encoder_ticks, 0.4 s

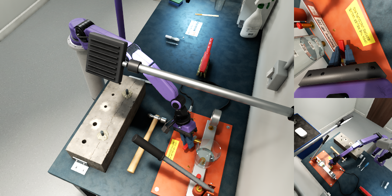R joints -53 -18 79 41 -17 33 -72, 320 704 58, 31 41 -86, -33 -80 -50, 18. Camera 774 696 983, -54 -22 -81, -38 93 0
1446,1839,2942,2510,1851,2420,1229,18

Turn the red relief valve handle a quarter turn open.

1446,1841,2913,2560,1872,2424,1396,10
